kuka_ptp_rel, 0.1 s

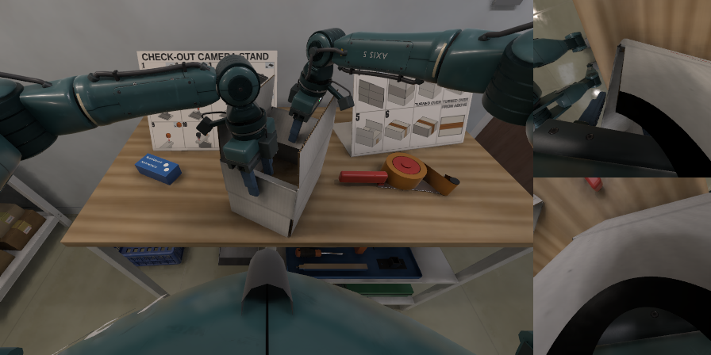R joints 100 17 -110 62 -69 71 -22, 596 -82 998, 8 16 -98, -89 45 0, 57. L joints 88 23 -88 99 95 -84 139, 420 12 999, -8 -16 -98, 89 -45 0, 56. Torso joints 428. Base. Head 0 48. Camera 108 0 1354, 67 0 -74, 0 -100 0

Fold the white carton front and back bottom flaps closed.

R: PTP_REL {A1 -0.24, A2 -0.34, A3 0.15, A4 -1.10, A5 0.24, A6 0.38, A7 -0.72}
R: GRIP(51.7)
L: PTP_REL {A1 -0.10, A2 0.56, A3 -0.04, A4 1.01, A5 -0.26, A6 0.21, A7 0.40}
L: GRIP(50.9)
